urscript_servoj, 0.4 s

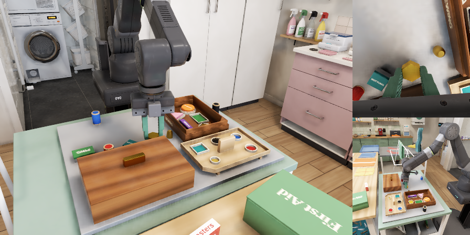R joints 1 49 75 0 56 12, 625 -79 47, 0 0 -100, 24 97 0, 30. Torso joints 455. Base. Camera 1202 -292 435, -79 39 -48, 43 90 2
servoj([0.0237, 0.8594, 1.3017, -0.0006, 0.9770, 0.2161])
rq_move(185)
set_torso([0.455])
set_base([0.000, 0.000, 0.0000])

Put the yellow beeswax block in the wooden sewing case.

servoj([-0.0801, 0.7749, 1.2974, -0.0008, 1.0650, 0.2169])
rq_move(199)
set_base([0.000, 0.000, -0.0002])
